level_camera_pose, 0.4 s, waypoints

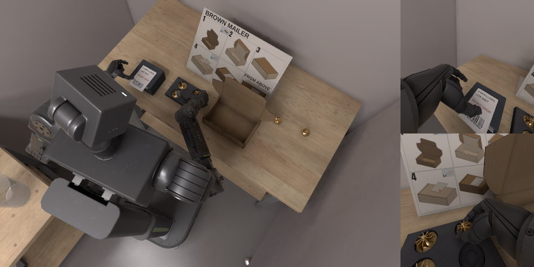R -24 1165 592, -24 72 65, 94 0 35, 16, tips 14 19 105, 13 56 105, 6 38 53, -9 36 47, -18 35 43. L -313 1039 637, 64 72 27, 39 0 -92, 43, tips 12 -2 105, 13 -77 106, 6 -37 62, -8 -34 55, -18 -33 50. Base. Camera 1200, -1 95 32, 100 1 0
R494791398476572565594500535016t500500500i500500500m500500500r500500500l500500500 L422760409564572527539500408043t500500500i500500500m500500500r500500500l500500500 B500500500

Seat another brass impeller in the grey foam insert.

R494791399475572565594500535001t500513497i501488497r500499500 Li500501500r500501499l500500499
